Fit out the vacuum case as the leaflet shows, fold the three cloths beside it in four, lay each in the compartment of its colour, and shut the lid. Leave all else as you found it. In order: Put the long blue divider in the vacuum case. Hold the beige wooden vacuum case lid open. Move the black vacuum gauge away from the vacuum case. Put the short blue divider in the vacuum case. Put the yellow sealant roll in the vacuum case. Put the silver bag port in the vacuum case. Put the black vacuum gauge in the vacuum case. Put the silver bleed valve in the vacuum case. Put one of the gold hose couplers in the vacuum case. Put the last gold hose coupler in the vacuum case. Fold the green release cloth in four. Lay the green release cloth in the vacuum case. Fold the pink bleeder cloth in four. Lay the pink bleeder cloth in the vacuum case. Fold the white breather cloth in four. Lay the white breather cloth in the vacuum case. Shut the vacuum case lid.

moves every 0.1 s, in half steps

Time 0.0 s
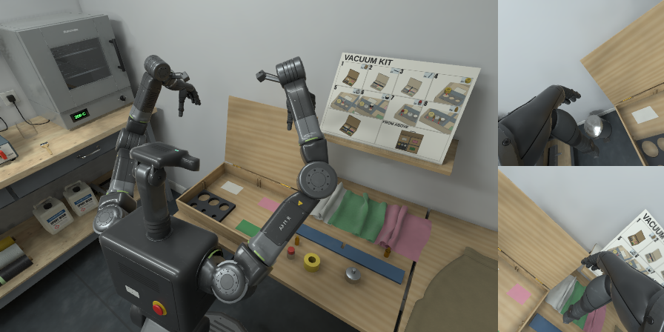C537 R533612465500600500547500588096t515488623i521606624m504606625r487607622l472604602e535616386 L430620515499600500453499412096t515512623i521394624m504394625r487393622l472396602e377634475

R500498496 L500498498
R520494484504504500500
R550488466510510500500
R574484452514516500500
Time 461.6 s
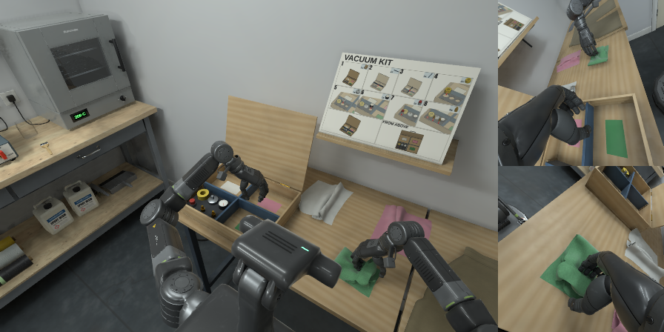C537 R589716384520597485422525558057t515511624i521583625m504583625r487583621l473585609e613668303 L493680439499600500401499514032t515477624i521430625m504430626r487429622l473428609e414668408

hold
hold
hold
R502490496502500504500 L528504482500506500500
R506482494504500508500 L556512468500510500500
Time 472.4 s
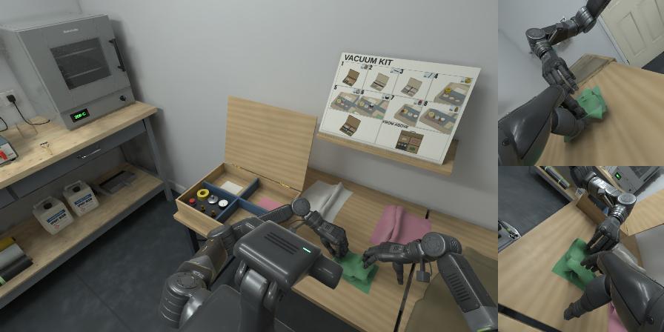C537 R595709377501600499420502560094t515492624i521601626m504602625r487601621l473599605e617671290 L567718399533591476430540558000t514464625i520450625m504450626r487453622l473451609e464698406

L498496498
hold
hold
hold
hold
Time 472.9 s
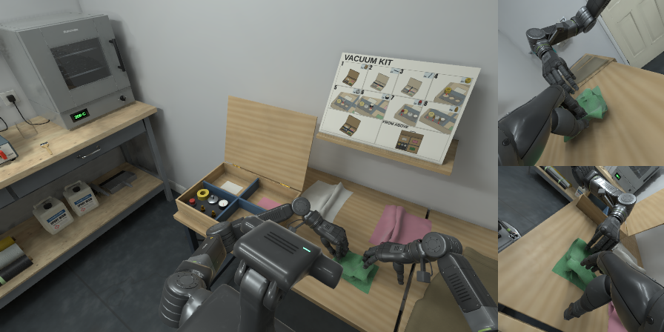C537 R596709377501600499420502560094t515492624i521601626m504602625r487601621l473599605e617671289 L567718399533592476430540559000t514464625i520450625m504450626r487453622l473451609e463696407

R494500502
R492502504
R490504506
R488504506
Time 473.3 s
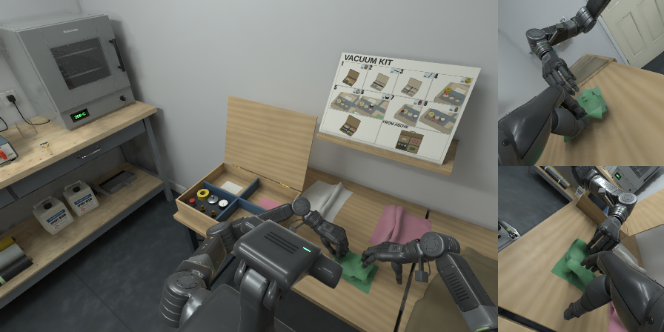C537 R595710378501600499420502560094t515492624i521601626m504602625r487601621l473599605e617671290 L567718399533591476430540559000t514464625i520450625m504450626r487453622l473451609e463696407

R488502506
R488502506
R490502504
R490504504
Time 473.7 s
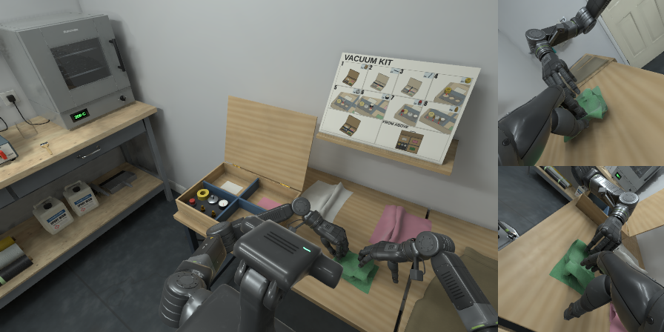C537 R593711379501600499420502560094t515492624i521601626m504602625r487601621l473599605e617672292 L567718399533591476430540559000t514464625i520450625m504450626r487453622l473451609e463696407

R490502506500500498500
R488502506
R488502506
R488504506
